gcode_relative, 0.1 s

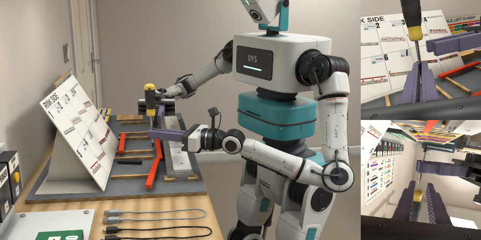R 494 -43 168, 45 89 -1, -89 45 0, 24. L 513 -12 129, 70 -72 0, -72 -70 0, 5. Base. Camera 972 1128 531, -42 -86 -28, -90 44 -1

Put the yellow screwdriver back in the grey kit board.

T1 G91 G1 X4.5 Y6.2 Z0.0
T2 G91 G1 X0.0 Y0.0 Z0.0 A0.0 B0.0 C0.0 S0.0
